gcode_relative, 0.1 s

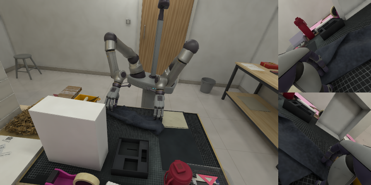R 574 -99 25, 17 2 -98, 98 6 17, 50, tips 16 18 136, 25 84 138, 6 84 138, -15 85 134. L 512 208 23, 11 4 -99, -93 -35 -12, 34, tips 16 -26 137, 25 -77 138, 6 -77 138, -14 -77 134. Camera 1281 369 654, -81 -31 -50, -40 91 7

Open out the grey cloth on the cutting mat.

T2 G91 G1 X0.0 Y0.0 Z0.0 A0.0 B0.0 C0.0 S33.9
